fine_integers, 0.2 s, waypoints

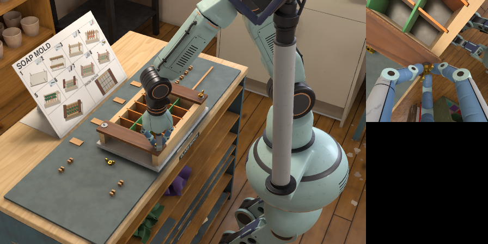R 298 249 112, 3 -7 -100, -100 -10 -3, 11, tips 0 -15 146, 13 7 146, -9 6 146. Base. Camera -287 1176 1168, 35 -66 -66, -88 -48 1
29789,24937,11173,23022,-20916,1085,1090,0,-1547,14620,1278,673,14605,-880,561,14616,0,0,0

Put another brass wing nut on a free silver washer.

29797,24908,11187,23020,-20915,1089,4105,0,-3387,14632,2884,1585,14605,-2789,1643,14613,0,-5,0
